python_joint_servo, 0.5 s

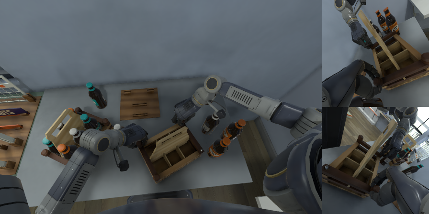R joints 55 57 -105 82 97 -65 -85, 388 -138 110, 0 1 -100, -29 96 1, 13, tips 15 31 123, 23 54 124, 4 64 126, -10 41 57, -21 41 52. L joints -58 -23 32 113 32 -61 -34, 307 66 111, 0 0 -100, -53 85 0, 20, tips 15 -28 125, 25 -63 126, 6 -63 125, -10 -43 56, -22 -42 51. Torso joints 751. Base. Head -6 60. Camera 99 -7 775, 49 -5 -87, -10 -99 0
right.servo_j([0.963, 0.996, -1.830, 1.438, 1.691, -1.132, -1.483])
right.gripper.move(0.013)
right.move_thumb(0.015, 0.031, 0.123)
right.move_index(0.023, 0.054, 0.124)
right.move_middle(0.004, 0.064, 0.126)
right.move_ring(-0.010, 0.041, 0.057)
right.move_little(-0.021, 0.041, 0.052)
left.servo_j([-1.004, -0.409, 0.553, 1.981, 0.559, -1.070, -0.595])
left.gripper.move(0.020)
left.move_thumb(0.015, -0.028, 0.125)
left.move_index(0.025, -0.063, 0.126)
left.move_middle(0.006, -0.063, 0.125)
left.move_ring(-0.010, -0.043, 0.056)
left.move_little(-0.022, -0.042, 0.051)
torso.move(0.751)
base.move(0.000, 0.000, 0.000)
head.move(-0.100, 1.050)

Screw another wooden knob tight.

right.servo_j([1.095, 0.980, -1.904, 1.561, 1.570, -0.947, -1.180])
right.gripper.move(0.000)
right.move_thumb(0.019, 0.060, 0.111)
right.move_index(0.021, 0.042, 0.119)
right.move_middle(0.005, 0.042, 0.116)
right.move_ring(-0.010, 0.042, 0.056)
right.move_little(-0.021, 0.042, 0.051)
left.servo_j([-1.004, -0.410, 0.554, 1.985, 0.560, -1.073, -0.595])
left.gripper.move(0.004)
left.move_thumb(0.017, -0.044, 0.120)
left.move_index(0.022, -0.050, 0.122)
left.move_middle(0.006, -0.057, 0.123)
left.move_ring(-0.011, -0.042, 0.056)
left.move_little(-0.021, -0.041, 0.052)
head.move(-0.102, 1.049)
